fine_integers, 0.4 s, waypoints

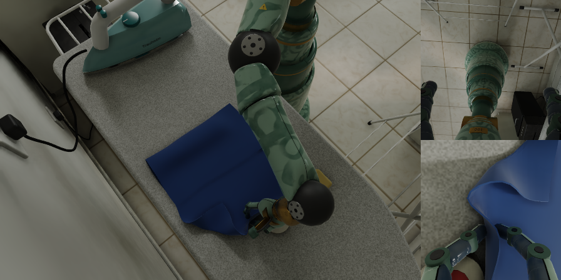R 378 -539 899, -23 -33 -92, -97 0 25, 4, tips 0 -8 96, 0 6 97. L 357 -25 1144, 0 0 -100, 0 -100 0, 83, tips 0 50 96, 0 -49 97. Camera 383 -651 1533, -27 23 -94, 63 77 1
37794,-53918,89946,19731,-18888,846,362,0,-807,9612,0,645,9685,35712,-2534,114355,-31390,-11,34,8320,0,4966,9636,0,-4932,9672

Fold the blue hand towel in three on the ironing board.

38173,-53848,89880,19736,-18896,856,53,0,-205,9618,0,-109,9731,35694,-2560,114353,-31401,-11,18,8320,0,4966,9636,0,-4932,9672
